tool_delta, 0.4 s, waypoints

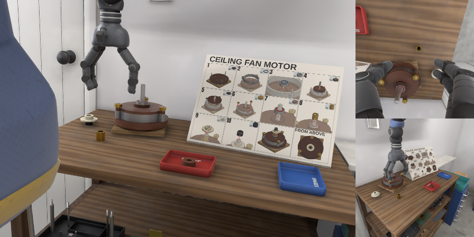R -189 181 1000, 1 100 0, -97 1 24, 104, tips 0 -68 177, 15 57 178, -15 59 178. Base. Camera 350, 2 26 96, 100 -7 0

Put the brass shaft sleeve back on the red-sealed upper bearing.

R527512563500501500469t500514500i500480500m500481500 B500500500
